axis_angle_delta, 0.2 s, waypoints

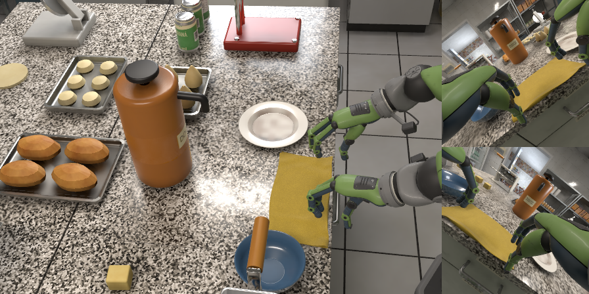R 617 10 54, 30 2 -95, 94 17 30, 49, tips 15 9 146, 23 73 144, 6 73 144. L 607 194 54, 30 -3 -95, -93 19 -30, 49, tips 15 -10 146, 23 -73 144, 6 -73 144. Camera 650 882 941, 18 -69 -70, -98 -17 -8

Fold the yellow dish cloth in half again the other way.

right position: 0.5 0.3 1.3; rotation: -0.18 0.24 0.96 12.6; gripper: 4.9; thumb: 0.0 -0.1 0.0; index: 0.0 0.0 0.0; middle: 0.0 0.0 -0.1
left position: -0.6 -0.4 1.3; rotation: 0.16 0.23 -0.96 12.5; gripper: 5.0; thumb: 0.0 0.1 -0.1; index: 0.0 0.0 0.0; middle: 0.0 0.0 0.0
